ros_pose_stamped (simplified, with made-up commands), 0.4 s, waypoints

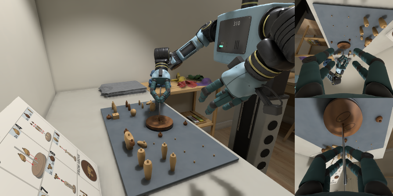R 457 47 923, 20 56 -81, -94 33 0, 1, tips 18 -9 131, 19 8 132, -19 6 131, -19 -6 131. L 382 327 1006, 16 -65 -75, 97 24 0, 45, tips 19 30 131, 19 -31 131, -19 -31 131, -19 30 131. Base. Camera 634 685 1165, -18 -93 -34, -98 19 -2
right_pose: {position: {x: 0.4568, y: 0.0474, z: 0.9230}, orientation: {x: -0.551, y: 0.774, z: 0.180, w: 0.254}}
right_gripper: {position: 0.0009}
right_thumb: {thumb_x: 0.0185, thumb_y: -0.0088, thumb_z: 0.1310}
right_index: {index_x: 0.0186, index_y: 0.0083, index_z: 0.1317}
right_middle: {middle_x: -0.0186, middle_y: 0.0063, middle_z: 0.1309}
right_ring: {ring_x: -0.0186, ring_y: -0.0064, ring_z: 0.1309}
left_pose: {position: {x: 0.3823, y: 0.3268, z: 1.0064}, orientation: {x: 0.577, y: 0.735, z: -0.219, w: 0.282}}
left_gripper: {position: 0.0447}
left_thumb: {thumb_x: 0.0186, thumb_y: 0.0303, thumb_z: 0.1313}
left_index: {index_x: 0.0186, index_y: -0.0306, index_z: 0.1312}
left_middle: {middle_x: -0.0186, middle_y: -0.0306, middle_z: 0.1312}
left_ring: {ring_x: -0.0186, ring_y: 0.0304, ring_z: 0.1312}
base: {forward: 0.0000, left: 0.0000, turn_left: 0.000}

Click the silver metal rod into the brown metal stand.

right_pose: {position: {x: 0.4576, y: 0.0474, z: 0.9268}, orientation: {x: -0.551, y: 0.774, z: 0.180, w: 0.254}}
right_gripper: {position: 0.0000}
right_thumb: {thumb_x: 0.0185, thumb_y: -0.0028, thumb_z: 0.1289}
right_index: {index_x: 0.0186, index_y: -0.0028, index_z: 0.1265}
right_middle: {middle_x: -0.0186, middle_y: -0.0013, middle_z: 0.1278}
right_ring: {ring_x: -0.0186, ring_y: 0.0012, ring_z: 0.1278}
left_pose: {position: {x: 0.3826, y: 0.3267, z: 1.0064}, orientation: {x: 0.577, y: 0.735, z: -0.219, w: 0.282}}
left_gripper: {position: 0.0449}
left_thumb: {thumb_x: 0.0186, thumb_y: 0.0305, thumb_z: 0.1313}
left_index: {index_x: 0.0186, index_y: -0.0307, index_z: 0.1315}
left_middle: {middle_x: -0.0186, middle_y: -0.0307, middle_z: 0.1315}
left_ring: {ring_x: -0.0186, ring_y: 0.0305, ring_z: 0.1315}
